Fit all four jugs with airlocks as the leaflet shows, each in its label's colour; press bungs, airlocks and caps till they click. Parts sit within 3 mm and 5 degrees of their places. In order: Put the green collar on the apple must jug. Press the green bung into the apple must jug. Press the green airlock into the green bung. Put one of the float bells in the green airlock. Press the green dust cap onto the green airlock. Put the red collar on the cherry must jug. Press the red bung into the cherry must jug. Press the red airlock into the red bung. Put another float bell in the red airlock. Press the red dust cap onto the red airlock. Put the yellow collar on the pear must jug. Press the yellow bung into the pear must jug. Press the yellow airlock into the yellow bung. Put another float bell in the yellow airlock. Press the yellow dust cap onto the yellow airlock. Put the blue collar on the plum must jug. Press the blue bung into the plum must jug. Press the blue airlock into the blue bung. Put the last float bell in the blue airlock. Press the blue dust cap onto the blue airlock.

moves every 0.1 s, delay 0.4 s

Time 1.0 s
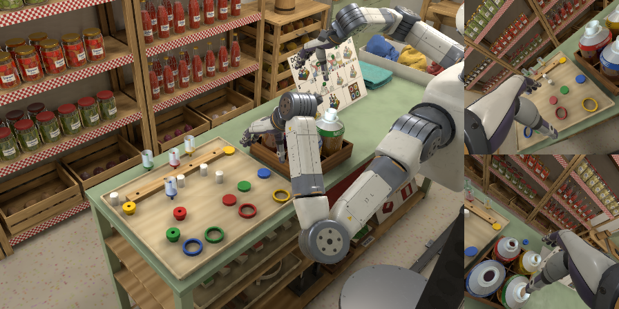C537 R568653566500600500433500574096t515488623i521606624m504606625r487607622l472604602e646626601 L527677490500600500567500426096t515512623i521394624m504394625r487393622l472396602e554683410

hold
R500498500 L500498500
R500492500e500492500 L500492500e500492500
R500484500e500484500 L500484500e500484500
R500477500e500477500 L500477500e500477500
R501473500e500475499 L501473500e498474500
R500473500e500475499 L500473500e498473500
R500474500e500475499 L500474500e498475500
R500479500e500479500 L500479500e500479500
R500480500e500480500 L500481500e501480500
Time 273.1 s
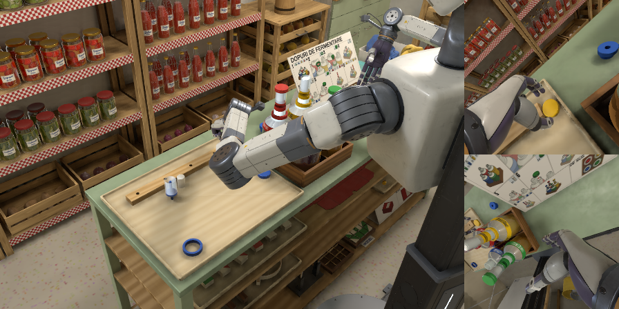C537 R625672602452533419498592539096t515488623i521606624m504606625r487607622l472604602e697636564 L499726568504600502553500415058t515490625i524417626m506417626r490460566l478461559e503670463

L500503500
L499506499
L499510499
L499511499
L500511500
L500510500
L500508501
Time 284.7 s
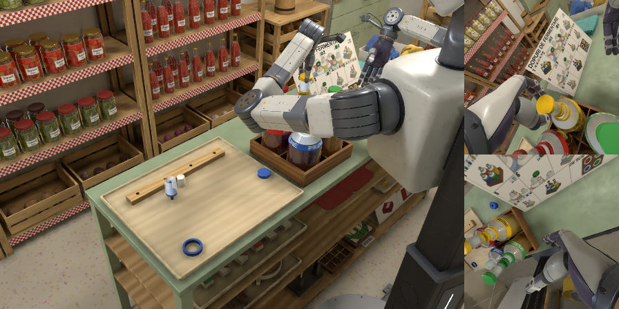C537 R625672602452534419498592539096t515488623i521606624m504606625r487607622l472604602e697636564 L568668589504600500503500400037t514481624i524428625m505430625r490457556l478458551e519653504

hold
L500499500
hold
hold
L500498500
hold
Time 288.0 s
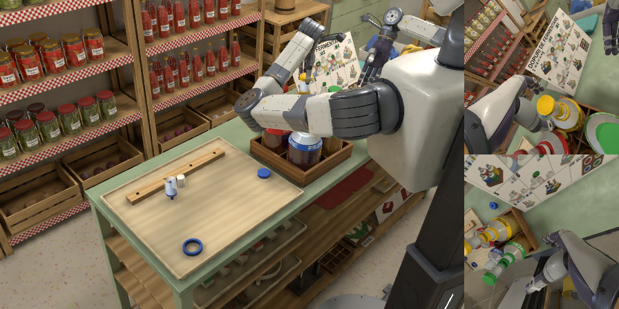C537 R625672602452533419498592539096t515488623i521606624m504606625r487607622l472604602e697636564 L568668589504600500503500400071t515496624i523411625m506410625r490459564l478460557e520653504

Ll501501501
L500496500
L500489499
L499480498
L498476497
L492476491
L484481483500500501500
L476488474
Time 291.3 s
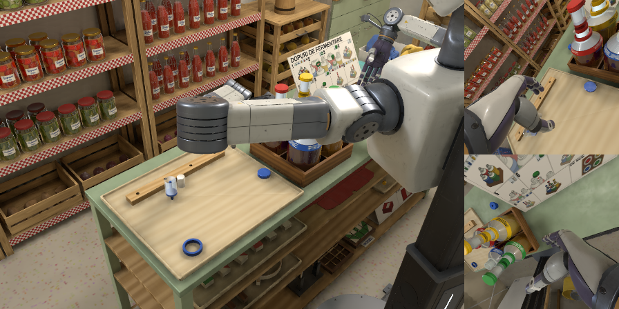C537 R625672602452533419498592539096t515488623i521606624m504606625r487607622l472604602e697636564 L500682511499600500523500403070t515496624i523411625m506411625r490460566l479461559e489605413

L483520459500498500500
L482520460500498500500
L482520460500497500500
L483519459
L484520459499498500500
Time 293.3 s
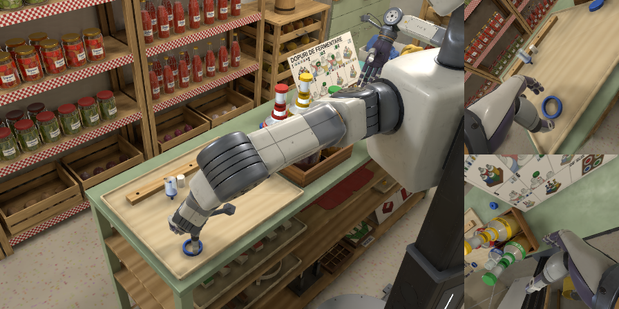C537 R625672602452533419498592539096t515488623i521606624m504606625r487607622l472604602e697636564 L474726451500600500532500405070t515496624i523411625m506411625r490460566l479461559e503611388

L500506501
L500510501
L500511501
L500512500
L500511500
L500508499
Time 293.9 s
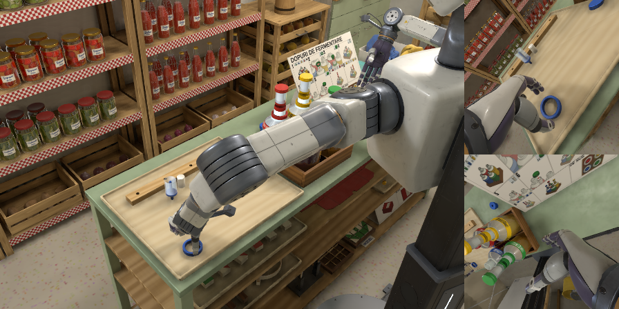C537 R625672602452533419498592539096t515488623i521606624m504606625r487607622l472604602e697636564 L474728451500600500532500405070t515496624i523411625m506411625r490460566l479461559e502612388

L499505500
hold
L500501500
hold
hold
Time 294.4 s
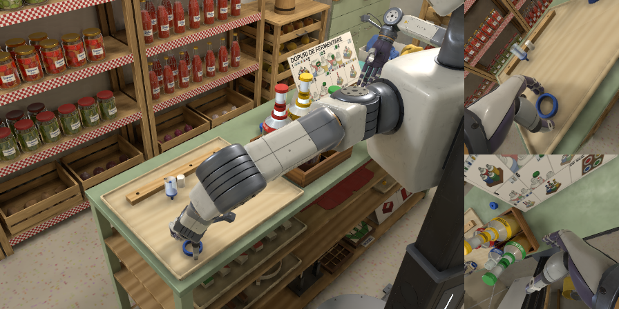C537 R625672602452533419498592539096t515488623i521606624m504606625r487607622l472604602e697636564 L474733451500600500532500405070t515496624i523411625m506411625r490460566l479461559e502617389

hold
Lt500494500i500505500m500505500
hold
Lt500494500i500505500m500505500
Lt500495500i500505500m500505500
Lt500495500i500505500m500505500
Li500505500m500505500
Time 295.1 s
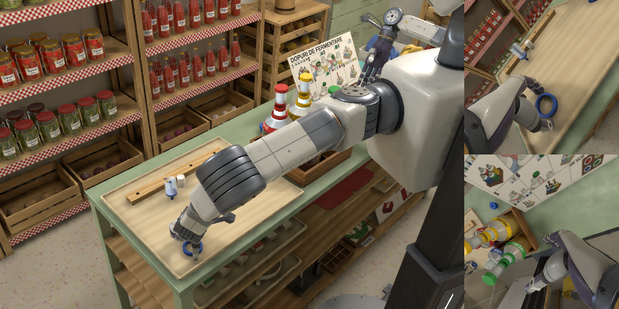C537 R625672602452533419498592539096t515488623i521606624m504606625r487607622l472604602e697636564 L474734451500600500532500405066t515494624i523413625m506413625r490460566l479461559e502618389

Lt500501500i501500500m500505500
Li500499500m500505500
Lt500495500i500502500m500502499
Lt500485499i499506500m500504499r500500498l500500498
Lt501477497i499510499m500507498r500500497
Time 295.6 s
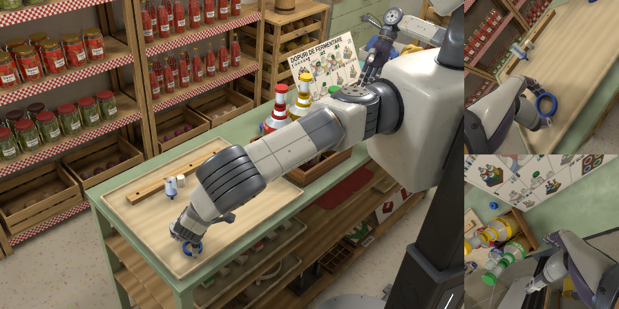C537 R625672602452533419498592539096t515488623i521606624m504606625r487607622l472604602e697636564 L474734451500600500532500405054t515489624i524419625m506420626r490460566l479461559e502618389

Li499510499m500509498l501500497
Lt501479497i499512499m500511498r500500497
Lr500500497l501499497
hold
L500499501m500511497r500500497l500500498
L500494501r500500497l500500498
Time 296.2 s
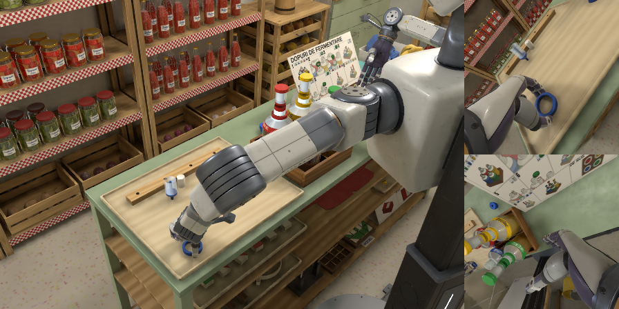C537 R625672602452533419498592539096t515488623i521606624m504606625r487607622l472604602e697636564 L474734451500600500532500405051t515486624i524420626m506421625r490460563l479461557e502618389

L499486502
L499477502
L499471503i499510498r500499498l500499498
L501465508
L504462514500501500500
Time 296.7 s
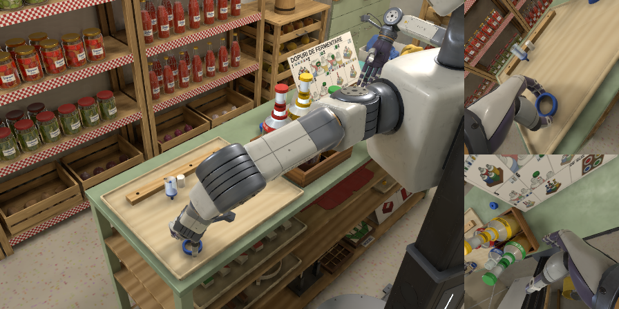C537 R625672602452533419498592539096t515488623i521606624m504606625r487607622l472604602e697636564 L474732452500600500532500405051t515487624i524421626m506422625r490460559l479460553e502617389

L511467524500502500500m500510498r499499499l500499499
L516476533500502500500
L520482540500502500500
L520483542500503500500r500498499
L519483542500503500500
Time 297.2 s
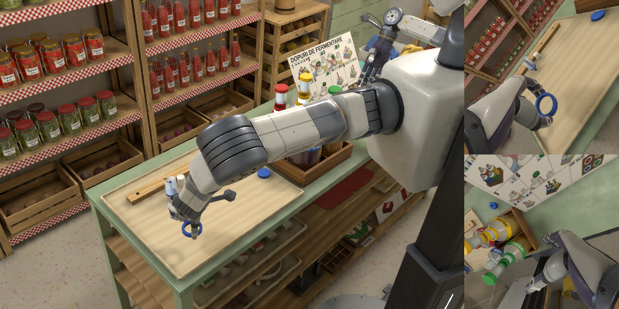C537 R625672602452533419498592539096t515488623i521606624m504606625r487607622l472604602e697636564 L474716456499600500532500405051t515487624i524421625m506422625r491459557l479459551e502603390

L519482543500503500500
L520482543500503499500
L520482543500503499500
L520482542500503500500
L520481542
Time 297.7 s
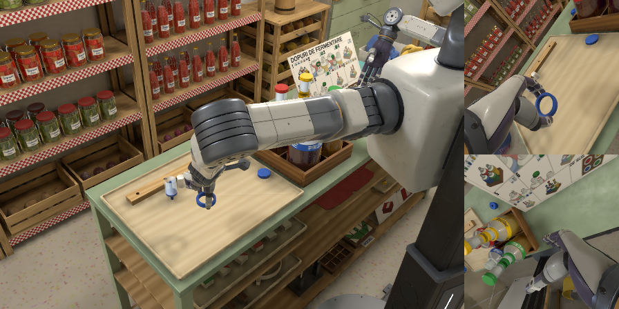C537 R625672602452533419498592539096t515488623i521606624m504606625r487607622l472604602e697636564 L484706475499600500528500404051t515487624i524421625m506422625r490457556l478458551e499598396

L521483542501502500500
L521484544501503500500
L520483543500503500500
L520482542500503500500
L524482538500503500500
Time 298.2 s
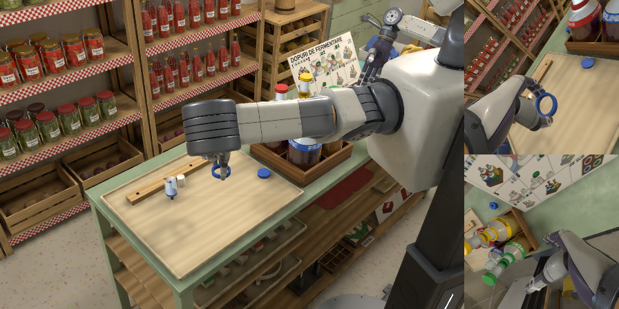C537 R625672602452533419498592539096t515488623i521606624m504606625r487607622l472604602e697636564 L495697497499600499523500403051t515487624i524421625m506422625r490457556l478458551e493602404

L530483534501504500500
L536483527501504500500t502478496i499510499
L541484523500505500500
L543485522500505500500
L542486522500505500500
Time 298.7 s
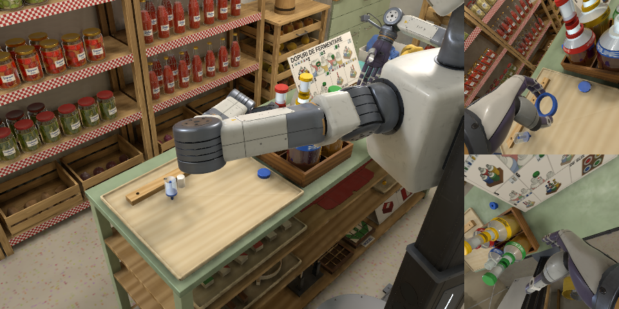C537 R625672602452534419499592539096t515488623i521606624m504606625r487607622l472604602e697636564 L507689517500600500518500402051t515487624i524421625m506422625r490457556l478458551e487618415

L541485523500505500500e499528546
L541484523500505500500
L542485522500505500500
L543489520500504500500
L545493518
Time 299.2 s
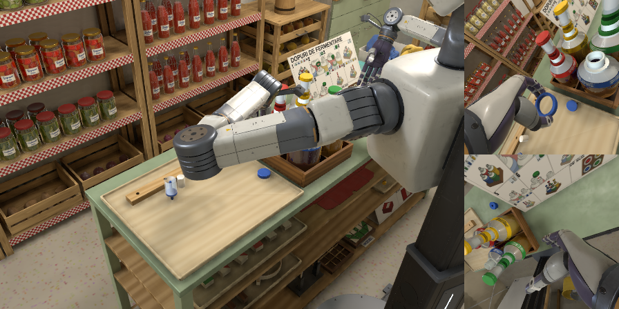C537 R625672602452534419499592539096t515488623i521606624m504606625r487607622l472604602e697636564 L528681528500600500510500400050t516486624i524420625m506421625r490457556l478458551e485635431

L546497517
L544501516
L540506515
L529514510
L518520506
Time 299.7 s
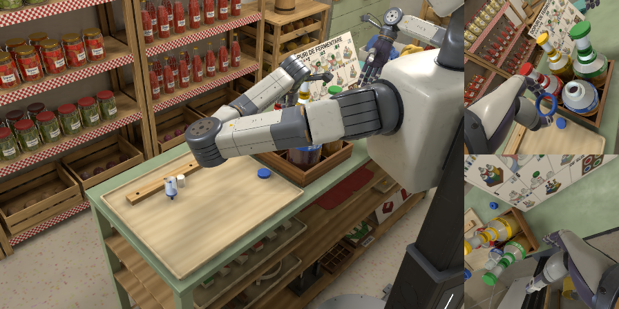C537 R625672602452534419498592539096t515488623i521606624m504606625r487607622l472604602e697637564 L549675538500600500504500400050t516486624i524420625m506421625r490457556l478458551e489647458

L507520502
L503517501
L500510501
hold
L500500500
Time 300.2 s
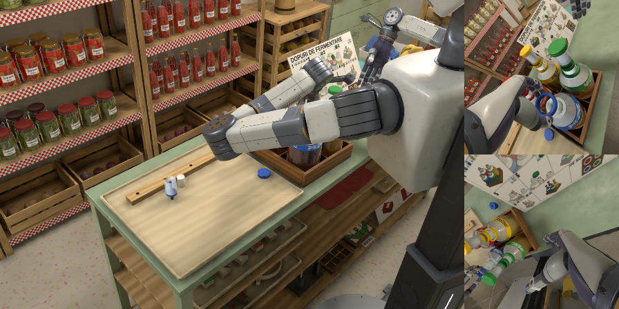C537 R625672602452533419498592539096t515488623i521606624m504606625r487607622l472604602e697637564 L565681543499600500504500400050t516486624i524420625m506421625r490457556l478458551e498656475

hold
hold
hold
L500501501
L500502501
L500504501
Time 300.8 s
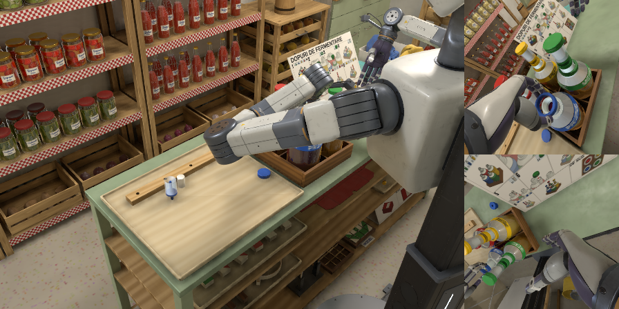C537 R625672602452533419498592539096t515488623i521606624m504606625r487607622l472604602e697637564 L565684544500600500504500400050t516486624i524420625m506421625r490457556l478458551e499658474

L500505501
L500505501
L500505500
L499506500
L499507500
L500506500
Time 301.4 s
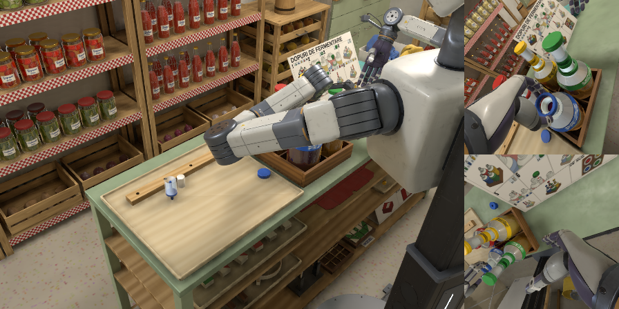C537 R625672602452533419498592539096t515488623i521606624m504606625r487607622l472604602e697637564 L565686544500600500503500400050t516486624i524420625m506421625r490457556l478458551e499659474

L500506500e499498498
L500506500
L499506500
L500505500
L500505500
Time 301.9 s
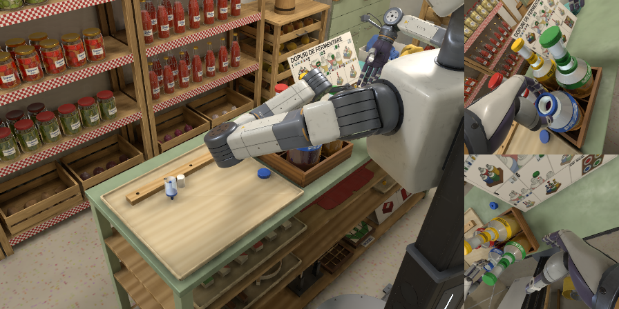C537 R625672602452533419498592539096t515488623i521606624m504606625r487607622l472604602e697637564 L565689544500600500504500400050t516486624i524420625m506421625r490457556l478458551e499660473

L500505500
L500504500
L500503500
hold
L500502500
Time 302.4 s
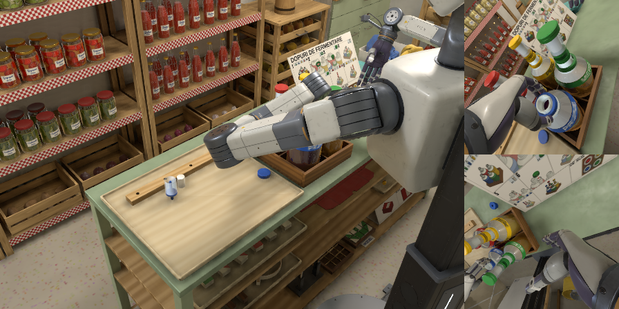C537 R625672602452533419498592539096t515488623i521606624m504606625r487607622l472604602e697636564 L565691544500600500504500400050t516486624i524420625m506421625r490457556l478458551e499660471

L500503500
hold
L500500500
hold
hold
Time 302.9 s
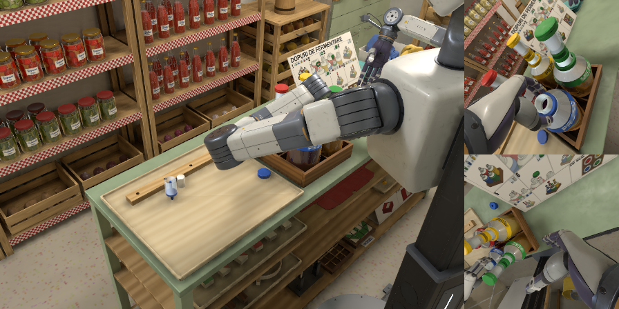C537 R625672602452533419498592539096t515488623i521606624m504606625r487607622l472604602e697636564 L565693544500600500504500400050t516486624i524420625m506421625r490457556l478458551e499661471

hold
hold
hold
Lt501487499i499507500m500506499
Lt500498500i500501500m500501500
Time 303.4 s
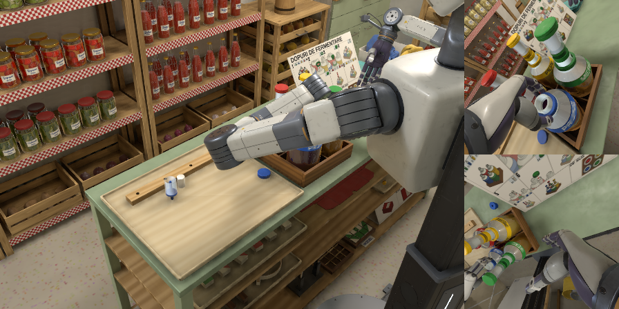C537 R625672602452533419498592539096t515488623i521606624m504606625r487607622l472604602e697636564 L565693544500600500504500400050t516486624i524420625m506421625r490457556l478458551e499661471

Lt500502500i500498500m500498500
Lt500504500i500496500m500496500
Lt500506500i500493500m500493500r500501501l500501501
Lt500506500m500494500r500501502
Lt499503500i500497500r500502506l500501504
Lr500501504l500501504
Li499501500r500503504l501501506
Lr500501505
Ll501501504
Ll500500502
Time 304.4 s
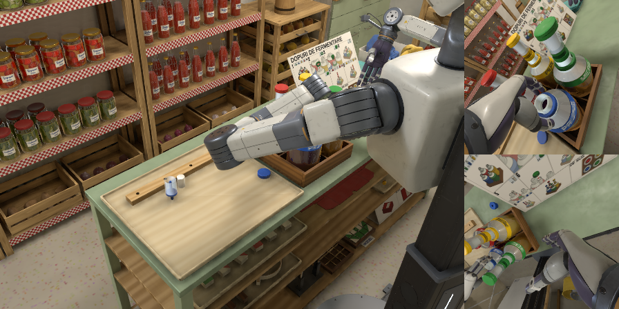C537 R625672602452533419498592539096t515488623i521606624m504606625r487607622l472604602e697636564 L565693544500600500504500400065t515494624i524413626m506413626r490459559l478460553e499661471

Lr500500502
Lr500500501
L500495500
L500488500
L500479500
L500472500
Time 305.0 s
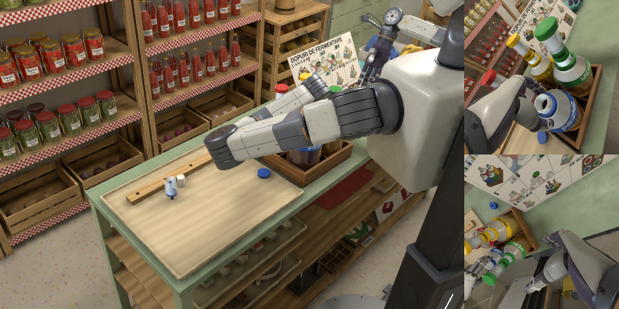C537 R625672602452533419498592539096t515488623i521606624m504606625r487607622l472604602e697636564 L565693544500600500504500400065t515493624i523414626m506413626r490460566l479461559e499661471

L499463502500501500500
L498457503500502500500
L496453504500502500500
L495452506500503500500
L493456510499505500500
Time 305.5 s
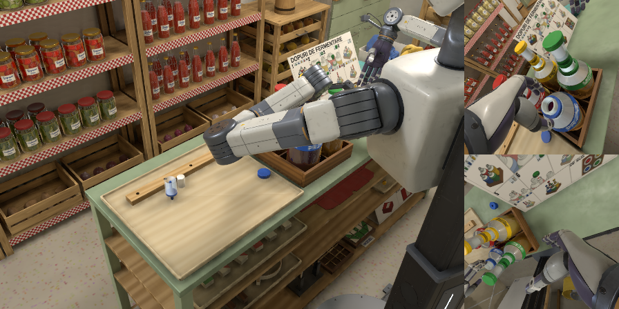C537 R625672602452533419498592539096t515488623i521606624m504606625r487607622l472604602e697636564 L565684544500600500503500400065t515493624i523414626m506413626r490460566l479461559e499658473

L490461514499507500500e495475511
L485471522500511500500
L480480531500514500500
L477490536500517500500
L477494539500518499500
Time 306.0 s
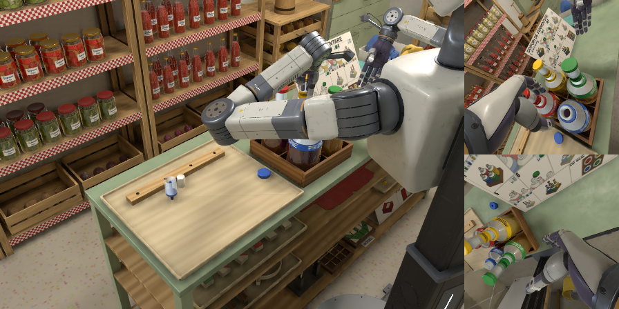C537 R625672602452533419498592539096t515488623i521606624m504606625r487607622l472604602e697636564 L562661548500600500497500400065t515493624i523414626m506413626r490460566l479461559e497648481

L477499541501518500500
L478500541501518500500
L480502537501516500500
L484503532501514500500
L488502524501511500500
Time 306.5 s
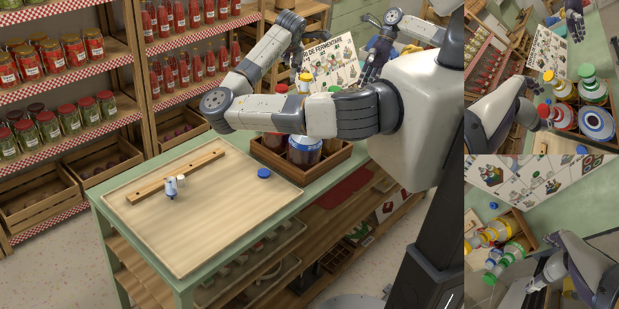C537 R625672602452534419499592539096t515488623i521606624m504606625r487607622l472604602e697637564 L552653564500600499471499404065t515493624i523414626m506413626r490460566l479461559e497641484

L490500517500508500500
L494500509
hold
L500500500501500501500
hold
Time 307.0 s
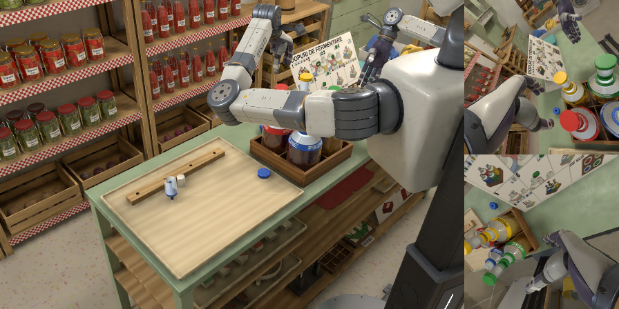C537 R625672602452533419499592539096t515488623i521606624m504606625r487607622l472604602e697636564 L544654581500600500448500414065t515493624i523414626m506413626r490460566l479461559e501640492

hold
hold
L499500500
L497500499 B500500498
L495500497500499500500 B500500495
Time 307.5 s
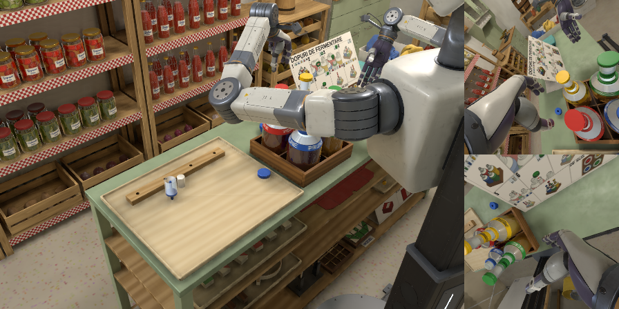C537 R625672602452533419498592539096t515488623i521606624m504606625r487607622l472604602e697637564 L543654582500600500446500416065t515493624i523414626m506413626r490460566l479461559e502639494

L494500495 B500500493
L492500494500498500500 B500500491
L490500494500498500500 B500500490
L488500493500497500500 B500500488
L487500491500497500500 B500500486
L485500490500497500500 B500500484
L483500489500496500500 B500500482
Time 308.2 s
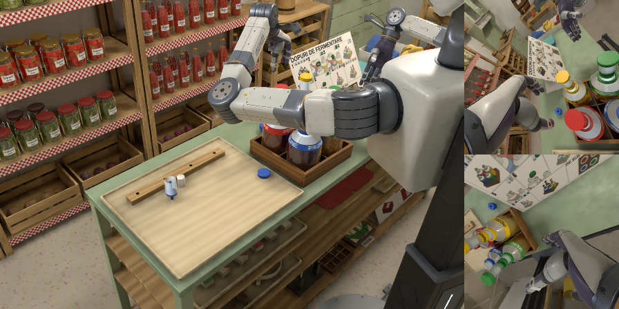C537 R628672602451533420499592539096t515488623i521606624m504606625r487607622l472604602e699637563 L543654582500600501446500416065t515493624i523414626m506413626r490460566l479461559e501639494

L482500488500496500500 B500500481
L481500487499496500500 B500500480
L480500486499496500500 B500500479
L479500485500495500500 B500500478
L478500485500495500500 B500500477
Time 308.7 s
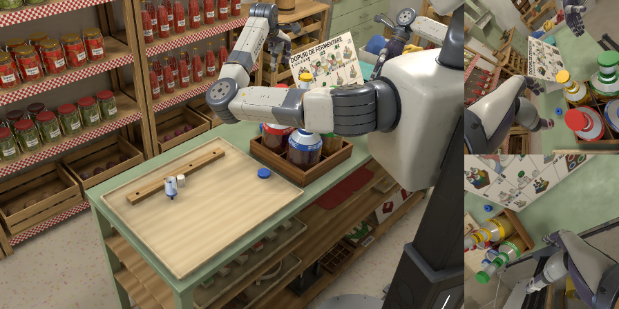C537 R636672602446533422501592539096t515488623i521606624m504606625r487607622l472604602e705637559 L543654582500600501446500416065t515493624i523414626m506413626r490460566l479461559e500640494

L477500484500495500500 B500500476
L477500484500495500500 B500500475
L477500484500495500500e486495476 B500500474
L477500484500495500500 B500500475
L476500484500495500500 B500500475
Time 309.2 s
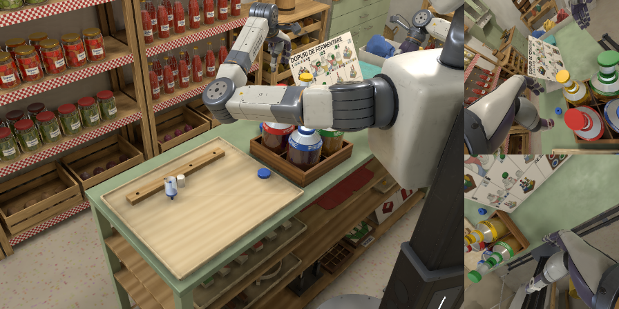C537 R647672601441533427504592539096t515488623i521606624m504606625r487607622l472604602e714637552 L543654582500600500447500415065t515493624i523414626m506413626r490460566l479461559e498640495

L476500484500495500500 B500500475
L476500484500495500500 B500500475
L476500485500495500500 B500500475
L477501485499495500500 B500500476
L479500485499495500500 B500500477
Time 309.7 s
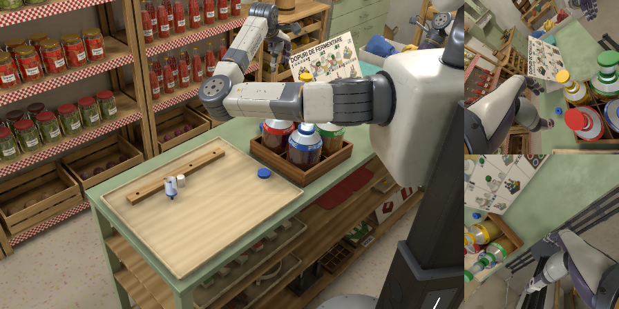C537 R661672598434533433508592538096t515488623i521606624m504606625r487607622l472604602e723637544 L543654582500600501446500416065t515493624i523414626m506413626r490460566l479461559e495638495

L479500485500495500500 B500500478
L480500486500495500500 B500500478
L481499487500496500500 B500500480
L483500489500496500500 B500500482
L484500490500497500500 B500500483
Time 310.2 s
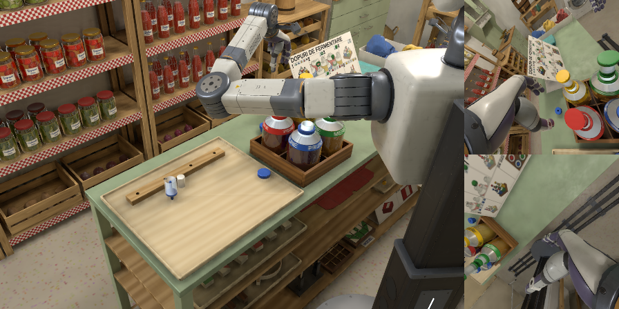C537 R674672594428533439511592537096t515488623i521606624m504606625r487607622l472604602e731637535 L543654582500600500446500416065t515493624i523414626m506413626r490460566l479461559e493636496

L485500490500497500500 B500500484
L487500491500497500500 B500500486
L489500493 B500500488
L491500494500498500500 B500500490
L492500495 B500500492
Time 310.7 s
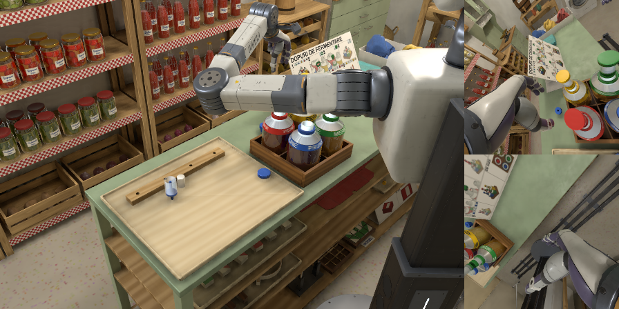C537 R685672591424533444514592537096t515488623i521606624m504606625r487607622l472604602e737637527 L543654582500600500447500415065t515493624i523414626m506413626r490460566l479461559e491632495

L494501496500499500500 B500500494
L496500498500499500500 B500500496
L498500499
hold
hold
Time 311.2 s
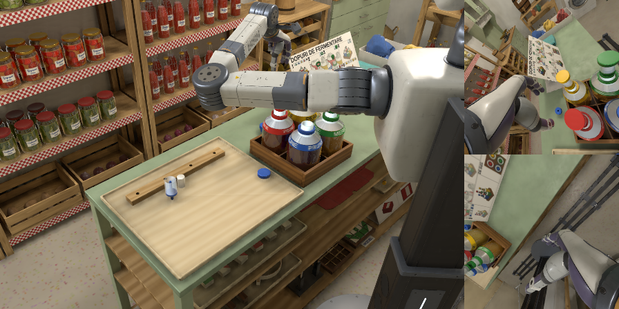C537 R691672588422533447515592536096t515488623i521606624m504606625r487607622l472604602e740637523 L543654582500600500446500416065t515493624i523414626m506413626r490460566l479461559e490629494

L498500504500503500500
L497500509500506500500
L495501517500509499500
L492502523499511499500
L490502528499515500500
